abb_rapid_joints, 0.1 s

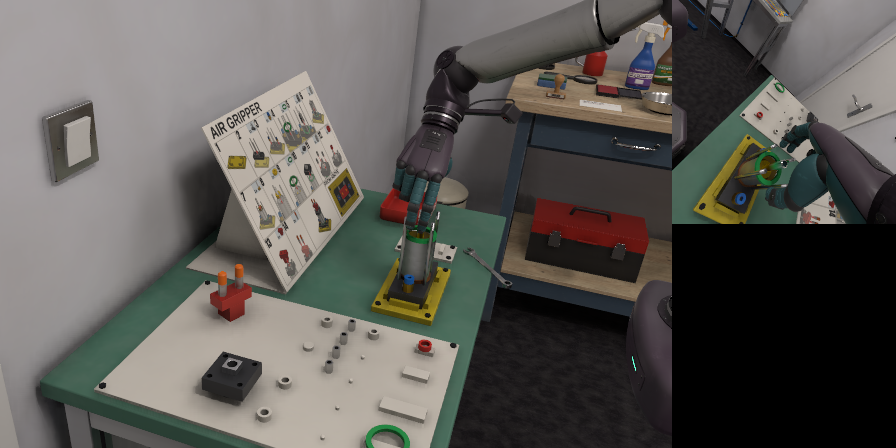R joints 24 24 5 93 36 75 -125, 493 -41 144, 10 0 -99, 0 100 0, 61, tips 15 9 124, 23 85 125, 6 85 126, -10 40 66, -22 39 60. Torso joints 634. Base. Camera 344 881 588, 27 -85 -46, -94 -33 6
MoveAbsJ [23.6,23.9,4.6,93.5,36.1,74.5,-124.7], vmax, fine, tool0;
g_MoveTo 61.0;
Set_thumb [14.9,8.9,124.3];
Set_index [23.4,84.7,125.3];
Set_middle [6.0,85.1,125.7];
Set_ring [-10.0,40.1,66.4];
Set_little [-21.6,38.7,59.9];
Set_torso [633.7];
Set_base [0.0,0.0,0.0];

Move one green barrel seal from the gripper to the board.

MoveAbsJ [23.7,25.9,4.9,95.6,36.6,71.1,-127.1], vmax, fine, tool0;
g_MoveTo 61.2;
Set_thumb [14.9,8.6,124.3];
Set_index [24.2,84.5,125.2];
Set_middle [6.0,85.3,125.8];
Set_ring [-10.0,40.2,66.5];
Set_little [-21.4,38.7,60.0];
